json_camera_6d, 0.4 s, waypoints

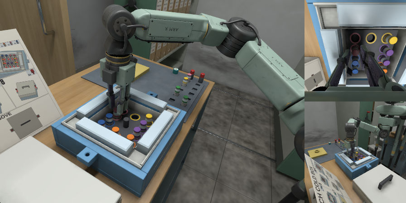R -110 11 576, -13 80 58, 87 37 -32, 28. Base. Camera 1260, 13 -80 -58
{"arm": {"position": [-0.110, 0.011, 0.576], "rotation": [0.472, -0.469, 0.747, 0.872, 0.371, -0.318], "gripper": 0.028}, "base": [0.000, 0.000, 0.000]}

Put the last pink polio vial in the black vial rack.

{"arm": {"position": [-0.059, -0.063, 0.589], "rotation": [0.472, -0.469, 0.747, 0.872, 0.372, -0.318], "gripper": 0.038}, "base": [0.000, 0.000, 0.000]}
